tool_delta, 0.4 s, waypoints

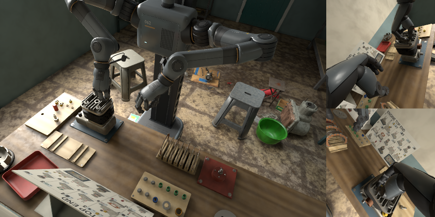R -203 633 667, 2 98 21, -10 21 -97, 0, tips 17 39 123, 24 50 123, 6 61 125, -13 40 63. L -10 589 569, 0 100 0, 87 0 50, 47, tips 17 -15 124, 26 -78 125, 6 -78 125, -13 -40 66. Base. Camera 832, 7 72 69, 100 -9 0

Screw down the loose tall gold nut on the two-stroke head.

R498503499500521600499t504532483i498487493m500479489r500500496 L501499500500500500501t500500500i500499500m500500500r500500499 B500500500
